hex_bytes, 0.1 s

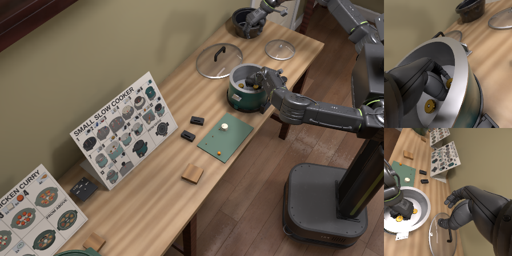R 259 1079 1319, 1 100 -1, -95 0 -32, 35, tips 13 15 104, 20 63 105, 5 63 105, -8 34 55, -18 33 50. L 294 1332 1249, 16 98 11, 62 -2 -79, 16, tips 13 -20 104, 12 -59 105, 5 -37 59, -8 -34 53, -18 -34 47. Base. Camera 1399, 0 80 60, 100 0 0

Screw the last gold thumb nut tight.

8008008008008008008ED800800800800800800800800800800800800800800800800800800800800800FFF7CE7CA7FA8008367F1800800800800800800800800800800800800
